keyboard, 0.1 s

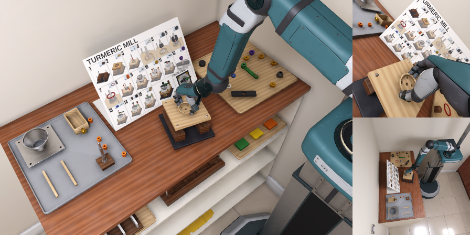R 26 914 771, 0 100 1, -70 0 71, 49, tips 16 16 124, 21 79 125, 4 80 125. Base. Camera 1029, -1 78 62, 100 1 0

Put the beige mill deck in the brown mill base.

> f2 x15
